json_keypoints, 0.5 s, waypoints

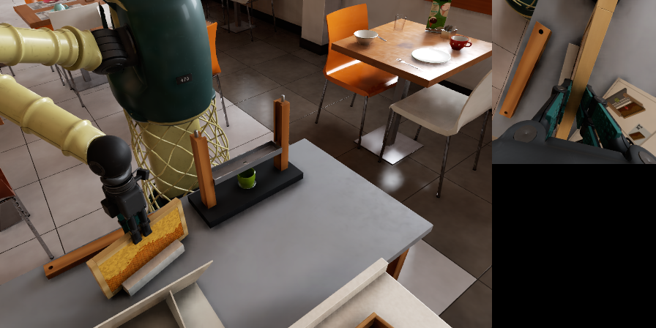R 712 -363 145, 0 0 -100, 95 31 0, 19. Base. Camera 1356 -397 810, -68 37 -64, 51 86 -5
{"arm": {"points": [712.7, -362.6, 264.6, 693.7, -368.6, 144.6, 731.1, -356.6, 144.5]}, "base": [0.0, 0.0, 0.000]}

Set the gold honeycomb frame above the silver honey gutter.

{"arm": {"points": [713.6, -362.8, 300.8, 701.0, -366.9, 180.8, 726.1, -358.8, 180.8]}, "base": [0.2, 0.0, 0.000]}
